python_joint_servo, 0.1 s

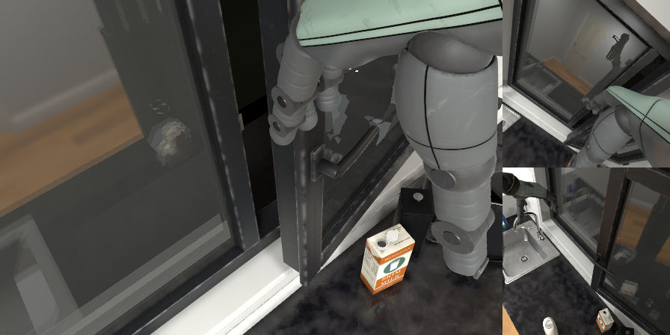R joints -44 120 27 -29 -115 24, 599 398 1771, 3 0 -100, 100 0 3, 115, tips 19 -13 148, 27 125 149, 5 126 150, -16 126 145. Torso joints 775. Camera 496 541 1970, 58 -35 -74, -61 -78 -11
arm.servo_j([-0.772, 2.099, 0.475, -0.503, -2.006, 0.421])
arm.gripper.move(0.115)
arm.move_thumb(0.019, -0.013, 0.148)
arm.move_index(0.027, 0.125, 0.149)
arm.move_middle(0.005, 0.126, 0.150)
arm.move_ring(-0.016, 0.126, 0.145)
torso.move(0.775)

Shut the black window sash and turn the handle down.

arm.servo_j([-0.772, 1.973, 0.663, -0.559, -1.989, 0.365])
